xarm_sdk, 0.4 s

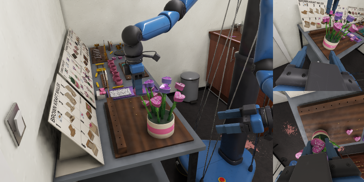R 638 115 255, -4 -1 -100, -13 -99 1, 42. L 438 392 205, 66 -66 -36, -71 -71 0, 73. Base. Camera 899 829 660, -30 -83 -48, -93 37 -6
right.set_servo_cartesian([638.5, 115.1, 255.3, 179.4, 2.1, -7.6])
right.set_gripper_position(377)
left.set_servo_cartesian([438.1, 391.5, 204.5, -179.4, -69.0, -45.5])
left.set_gripper_position(658)
base.move(0.0, 0.0, 0.0)

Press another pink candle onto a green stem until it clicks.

right.set_servo_cartesian([636.9, 114.7, 251.4, 179.5, 2.2, -7.7])
right.set_gripper_position(288)
left.set_servo_cartesian([438.5, 391.3, 204.6, -179.4, -69.0, -45.5])
base.move(-0.1, 0.0, 0.0)
